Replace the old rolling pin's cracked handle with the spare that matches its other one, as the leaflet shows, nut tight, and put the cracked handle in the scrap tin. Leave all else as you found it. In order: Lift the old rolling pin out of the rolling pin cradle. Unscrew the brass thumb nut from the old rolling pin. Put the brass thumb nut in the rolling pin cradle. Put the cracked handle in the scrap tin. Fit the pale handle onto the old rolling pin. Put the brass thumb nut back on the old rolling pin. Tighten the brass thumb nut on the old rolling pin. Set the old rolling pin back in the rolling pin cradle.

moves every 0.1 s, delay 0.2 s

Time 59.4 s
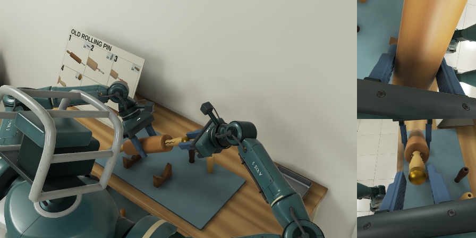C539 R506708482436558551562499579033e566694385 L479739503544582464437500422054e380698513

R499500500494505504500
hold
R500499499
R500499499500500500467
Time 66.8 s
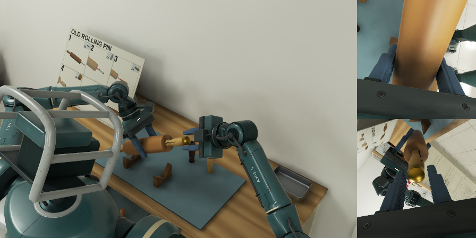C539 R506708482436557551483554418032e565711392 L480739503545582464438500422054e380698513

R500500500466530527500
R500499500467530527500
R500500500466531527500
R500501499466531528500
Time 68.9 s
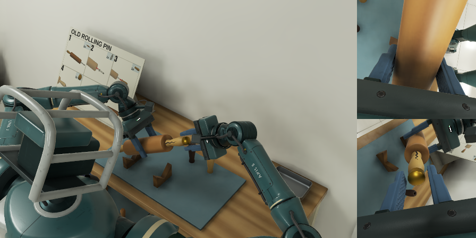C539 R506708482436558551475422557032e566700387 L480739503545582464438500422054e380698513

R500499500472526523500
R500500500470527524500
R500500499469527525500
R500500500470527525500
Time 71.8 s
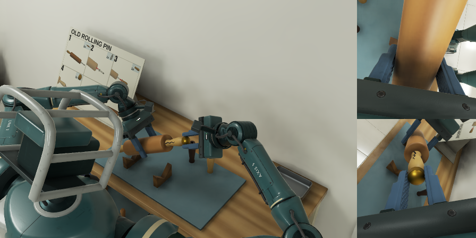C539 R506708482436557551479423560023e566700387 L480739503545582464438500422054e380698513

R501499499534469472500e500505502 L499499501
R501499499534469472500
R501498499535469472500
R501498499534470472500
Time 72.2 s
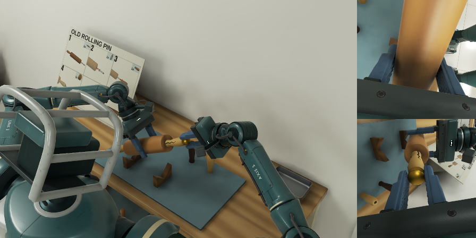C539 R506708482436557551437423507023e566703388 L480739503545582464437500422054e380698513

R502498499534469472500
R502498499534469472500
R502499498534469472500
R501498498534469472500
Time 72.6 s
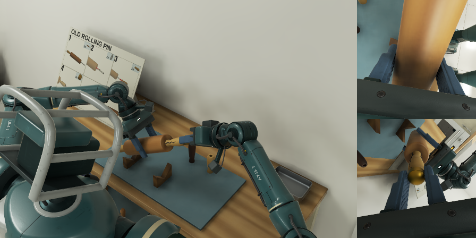C539 R506708482436557552426472439023e566707390 L480739503545582464438500422054e380698513

R501498498534469472500e500505500
R501498498534469472500
R502498498534469472500
R502498498534468472500
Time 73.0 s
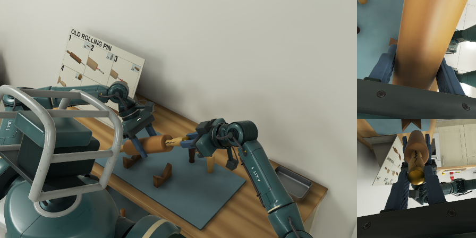C539 R506708482437557552461534415023e566710391 L480739503545582464437500422054e380698513

R502498498534468473500
R502498498534469473500
R502498498534469472500
R502498498534469472500e499504502
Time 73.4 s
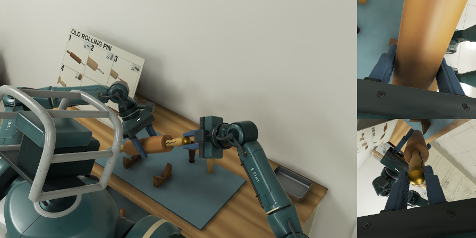C539 R506708481436557552512574434023e565714392 L480739503545582464437500422054e380698513

R502497498534469472500
R502497498533470473500
R503497498531472475500
R503497498527476478500
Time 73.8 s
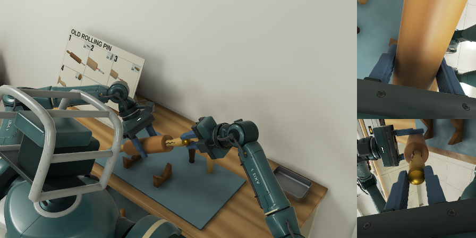C539 R506708481436557551565576498023e564716394 L480739503545582464437500422054e380698513

R502497498519483484500
R502497499512489490500
R502497499505495495500
hold
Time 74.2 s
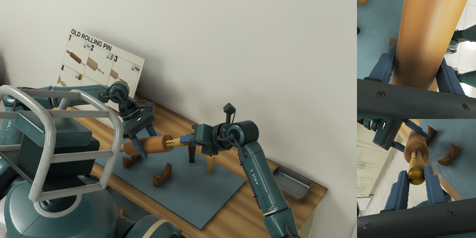C539 R506708481436557551576554535023e564719395 L480739503545582464437500422054e380698513

R502498498500500500500
R502498498
hold
R501498499
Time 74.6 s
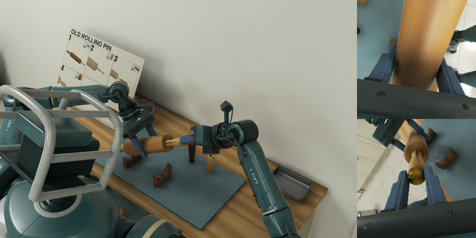C539 R506708481436557551577551539023e563719395 L480739503545582464437500422054e380698513

R500499501500500500514
R500499501500500500509
R499500500
hold
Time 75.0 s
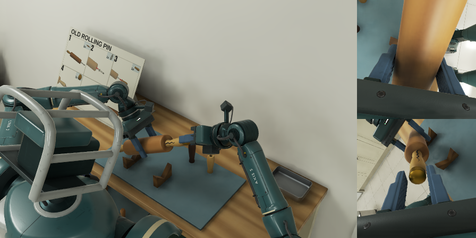C539 R506708482436557551577551539032e563719396 L479739504545582464438500422054e380698513

R499500500499501501500
R500500500496504503500
R500500500492507506500
R500500499485513512500
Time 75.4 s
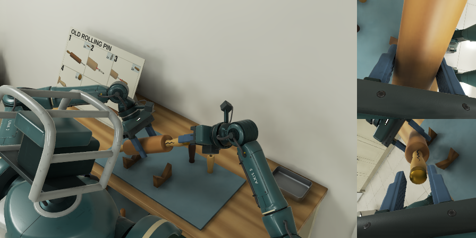C539 R506708482436557551576555534032e563718396 L479739503545582464438500422054e380698513

R500500499478520518500
R500500500472525523500
R499500500468529526500e503491494
R500500500466531527500
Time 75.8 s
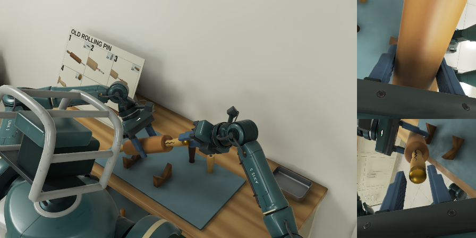C539 R506708482436557551565576498032e564717395 L479739503545582464438500422054e380698513

R500499499466531527500
R500500500467531528500
R500500500466531528500
R500500500466531528500
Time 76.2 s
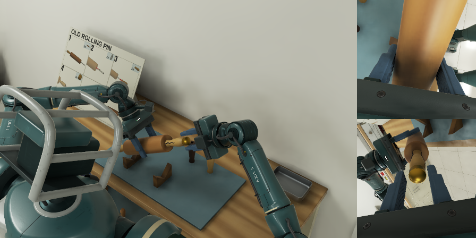C539 R506708482436557552519576438032e565713393 L480739503545582464438500422054e380698513

R500500499466531528500
R500500499466530527500e502490495
R500500500466530528500
R500500501466531528500
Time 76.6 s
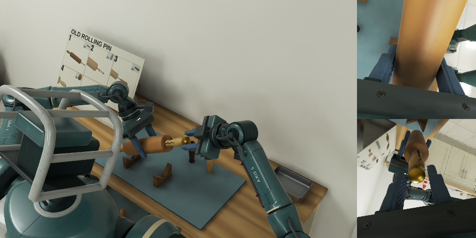C539 R506708482436557551455526415032e566710391 L480739503544582464438500422054e380698513

R500500500466531528500
R499499499466531527500
R499500500466531527500
R499500500466531527500
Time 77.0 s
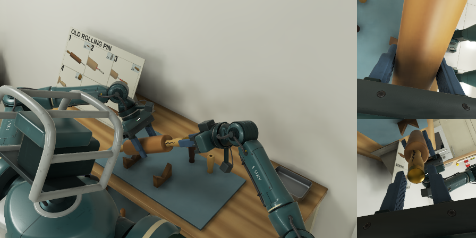C539 R506708482436557551426471440032e566707390 L480739503545582464438500422054e380698513

R500500499466530528500
R500500499466531528500e501490496
R501501500466531528500
R500500500466530527500
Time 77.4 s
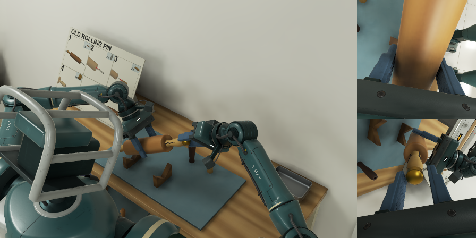C539 R506708482436557551433426500032e566704388 L480739503545582464438500422054e380698513

R500500500466530527500
R499500500465531528500
R499500499466531528500
R500500500466531527500
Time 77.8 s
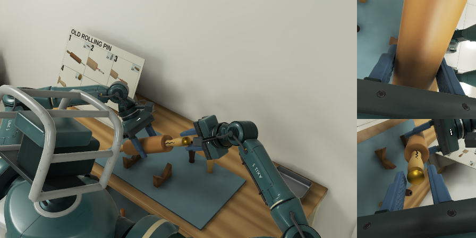C539 R506708482436558551479423560032e566700387 L480739503545582464437500422054e380698513

R500499500466531527500e500489496
R500499500466530527500
R500499500467530527500
R500500500469528525500
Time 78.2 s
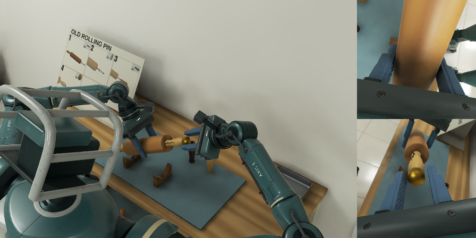C539 R506708482436558551537465586032e566696386 L480739503545582464437500422054e380698513

R500500499474523521500
R500500499481517515500
R500500499488511510500
R499500499494505505500
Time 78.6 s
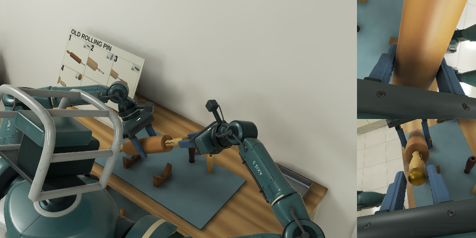C539 R506708482436558551568512572032e566694385 L479739503545582464438500422054e380698513

hold
hold
R500500500500500500467
hold
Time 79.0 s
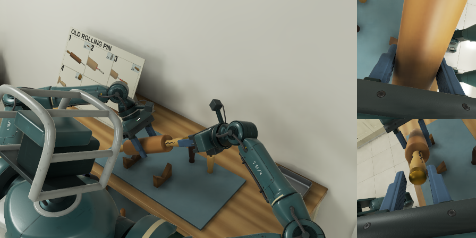C539 R506708482436557551571519568032e566694385 L479739503545582464438500422054e380698513

hold
hold
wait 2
R500500500504497497500
R500500500509492493500
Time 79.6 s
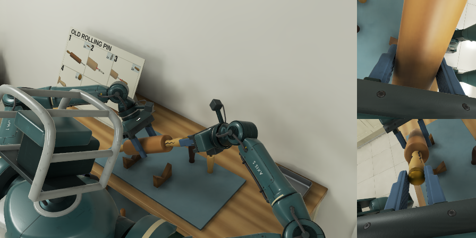C539 R506708482436557551571519568024e566694385 L479739503545582464437500422054e380698513

R500500499516486487500
R500499499522480482500
R500499499528475477500
R500499500532471474500
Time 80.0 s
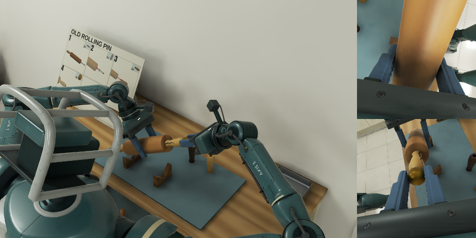C539 R506708482436558551558492581024e566695386 L480739503545582464437500422054e380698513

R500500500533469473500e500505503
R500500500534469473500
R500499499534469473500
R500499499534469473500
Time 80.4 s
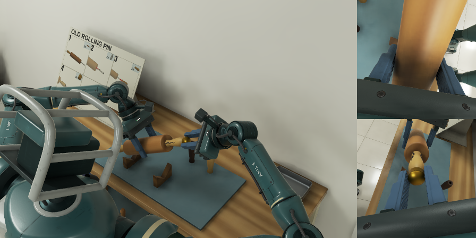C539 R506708482436558551515444582024e566698386 L480739503545582464438500422054e380698513

R500499499534469472500
R500500499534469472500
R501500499534469472500
R501500499534469473500
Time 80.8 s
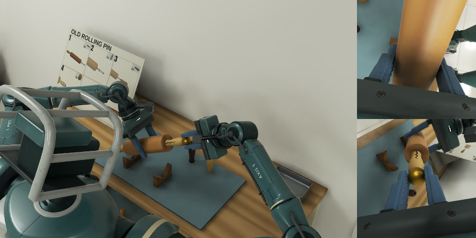C539 R506708482436558551451418531024e566702388 L480739503545582464438500422054e380698513

R501499499534469472500
R501498498534469472500e500505501
R500498499534469472500
R500499499535469472500
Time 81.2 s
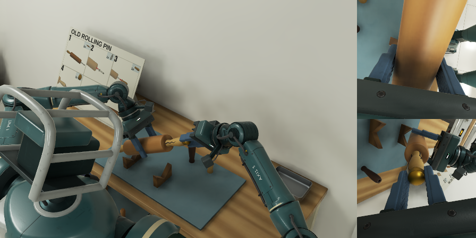C539 R506708482436558551423445467024e566705389 L479739503545582464438500422054e380698513

R500499500535469472500
R500499499534469473500
R500499499534469472500
R500499500534469472500e499505503
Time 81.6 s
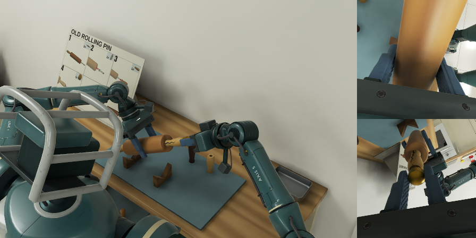C539 R506707481436557552435496424024e566709390 L479739503545582464438500422054e380698513

R501500500534469472500
R501500499534469473500
R500500499534469473500
R500499500534469473500
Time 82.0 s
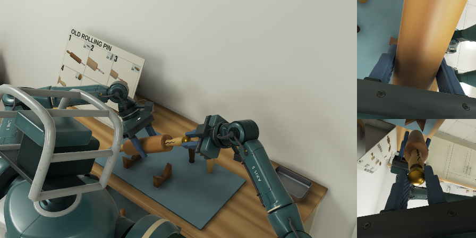C539 R507707481436557551483554418024e565712391 L480739503545582464437500422054e380698513

R500499500534470473500
R501499499534470472500
R500499499535469472500
R500499500534469473500e499505503
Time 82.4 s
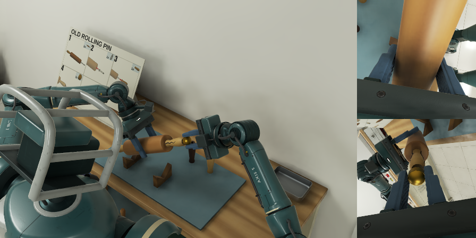C539 R507707481436557551539582458024e564715393 L479739503545582464438500422054e380698513

R500500500530473475500
R500499500526477479500
R499499499519483485500
R500500499512489490500
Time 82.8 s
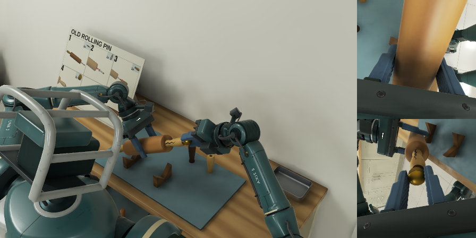C539 R507707481436557551573565519024e564717395 L479739503545582464438500422054e380698513

hold
hold
R500499500500500500500
hold
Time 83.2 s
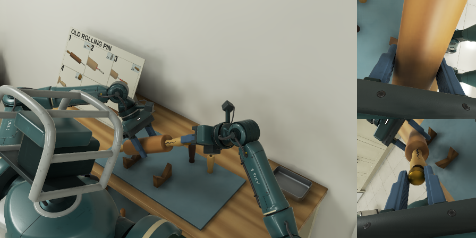C539 R507707481436557551577552538024e564718395 L480739503545582464438500422054e380698513

hold
R501499498
R502498497
R505496496
R509495495500501499500
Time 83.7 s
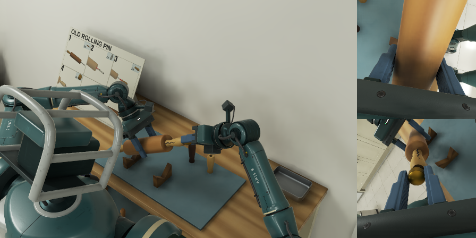C539 R508707480436557551577552538024e564718395 L480739503545582464438500422054e380698513

R512496495498502498500
R515498496495504498500
R518503499492507497500
R520507502491509496500
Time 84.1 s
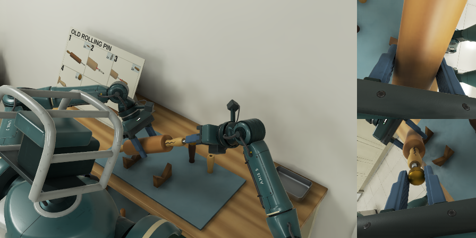C539 R512705479438560551579551534024e564716393 L480739503545582464438500422054e380698513

R521510504490510495500
R521512505488511494500
R522511505488511494500
R522511505488511494500
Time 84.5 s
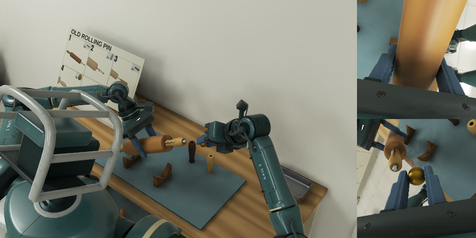C539 R521709480450572549586550515024e565713394 L480739503545582464438500422054e380698513

R522512504488511494500
R520514504488511494500
R517517505488511494500
R514521506488511494500
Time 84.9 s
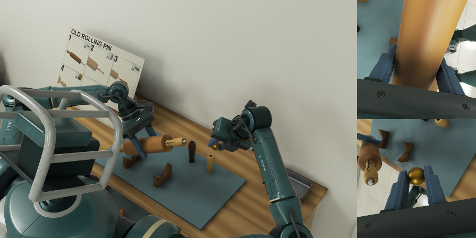C539 R530714482464583542590543493024e564709398 L480739503545582464438500422054e380698513

R510525506488511494500
R508528505488512494500
R505531505488512494500
R503533505488511494500
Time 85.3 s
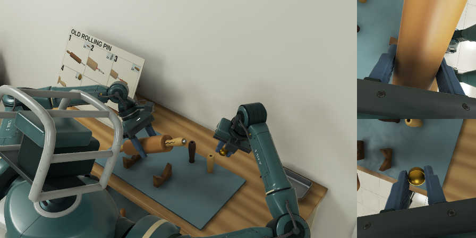C539 R535724485478592531590532471024e563708403 L480739503545582464438500422054e380698513

R501534506488511494500
R501534506488511494500
R500534505488511494500
R500532504489510494500
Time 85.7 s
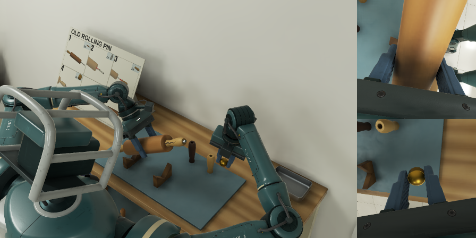C539 R536738487490598517586517452024e560710410 L480739503545582464438500422054e380698513

R501526504491509495500
R502520503492507496500
R502514502495505498500
R501509501497503499500
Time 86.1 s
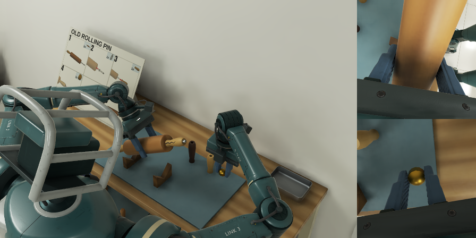C539 R536750489498600503580503440024e556712417 L480739503545582464438500422054e380698513

hold
hold
hold
R500503500
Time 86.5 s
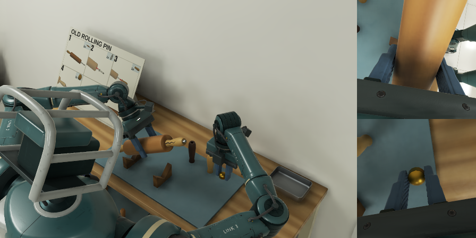C539 R536753489499600500578500437024e556713418 L480739503545582464438500422054e380698513

R500507500
R499513499
R499517499
R499522499
R500524500
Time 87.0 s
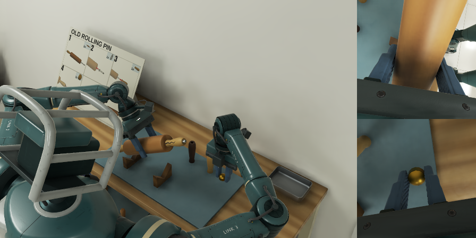C539 R536757489499600500578501438024e556715418 L479739503545582464438500422054e380698513

R500524499
R500520499
R500515499
R501510501
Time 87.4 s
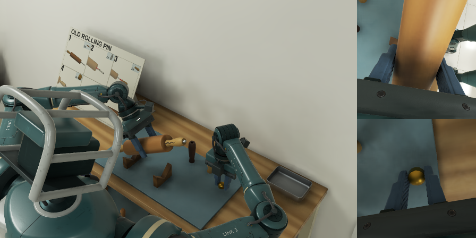C539 R536767489499600500578501438024e555719417 L480739503545582464438500422054e380698513

R500508501
R499506500
R499504500
R500502500
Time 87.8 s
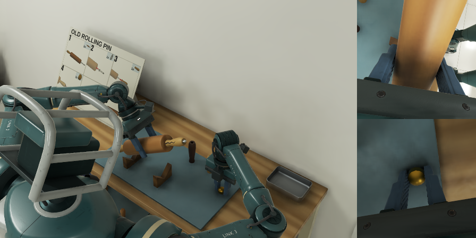C539 R536771489499600500578501438024e555721417 L480739503545582464438500422054e380698513

hold
hold
R500502500500500500516
hold
hold
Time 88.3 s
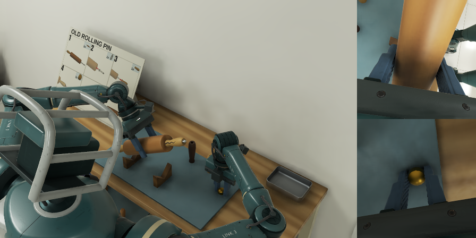C539 R536771489500600500578500438024e555721417 L479739503545582464438500422054e380698513

hold
R499502500
hold
hold
R499500500
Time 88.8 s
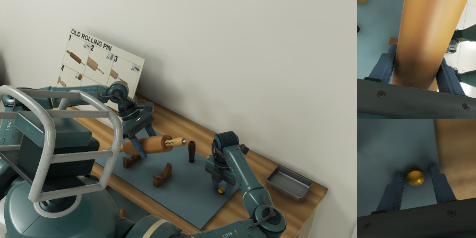C539 R536771489500600500578500437039e555721417 L479739503545582464438500422054e380698513

R499497500500500500503
R499491500
R500483500
R502476499500502500500
R503470500500503500500
R505464499501504501500
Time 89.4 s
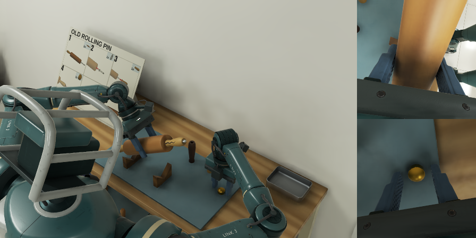C539 R536766489500600500578500437042e555718417 L479739503545582464438500422054e380698513

R508460498501505501504
R511457497501507501500
R510456497502508500503e505472496
R508457497502510501500e505467496
